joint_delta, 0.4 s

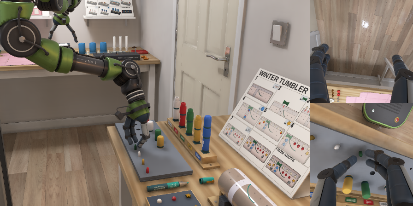R joints -9 -11 84 -38 -69 -90, 380 -227 29, -3 6 -100, -37 93 7, 17, tips 0 -18 145, 12 16 147, -12 16 146. L joints 65 32 64 -38 -110 -74, 253 741 238, 0 0 -100, -100 0 0, 126, tips 0 75 145, 12 -74 147, -12 -74 147. Torso joints 841. Base. Camera 72 -1178 519, 34 88 -33, 93 -36 2

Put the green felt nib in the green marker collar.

R499506485498506507496t500502500i500498499m500498500 B500500500
